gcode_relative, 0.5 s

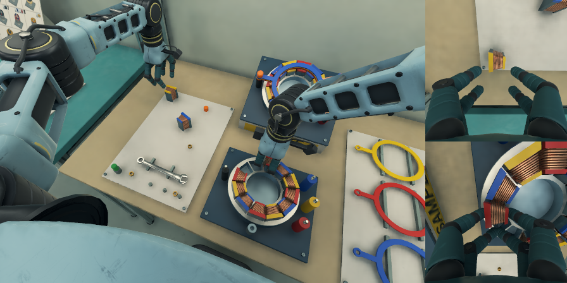R 423 -10 947, 1 1 -100, -100 1 -1, 26, tips 19 -20 131, 19 22 131, -19 6 130, -19 -3 130. L 592 411 978, 0 0 -100, -100 1 0, 44, tips 18 30 131, 19 -30 131, -19 -29 131, -19 29 131. Base. Camera 121 28 1445, 51 21 -83, 38 -93 0

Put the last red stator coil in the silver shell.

T1 G91 G1 X0.5 Y-0.3 Z-4.6 A0.0 B0.0 C0.0 S11.2
T1 M100 (thumb) 0.0 0.7 -1.2
T2 G91 G1 X0.0 Y0.0 Z0.0 A0.0 B0.0 C0.0 S43.5
